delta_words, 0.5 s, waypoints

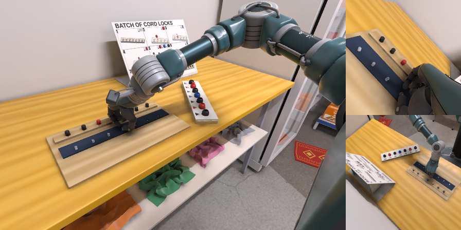R -140 354 470, 0 100 0, -82 0 57, 6, tips 17 32 106, 18 62 108, 6 43 74, -9 40 66, -21 39 59. Base. Camera 367, 2 53 84, 100 -4 0

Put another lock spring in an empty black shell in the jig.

R left 1 down 2 tipaway 0 open 1i500501500m500500500r500500500l500500500 B500500500
